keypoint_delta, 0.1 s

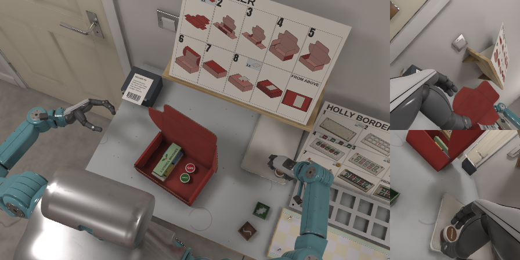R 303 1391 425, 8 99 7, -72 0 69, 43, tips 15 18 124, 22 76 125, 4 75 125. L -295 1241 558, 87 1 -49, -49 0 -87, 60, tips 15 -10 124, 21 -84 125, 4 -84 125. Base. Camera 2281, 0 92 39, 100 0 0

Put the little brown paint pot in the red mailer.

R501508502503500497497500503t500500500i500500500m500499500 L500500500498500496502500504t500500500i500499500m500500500 B500500500
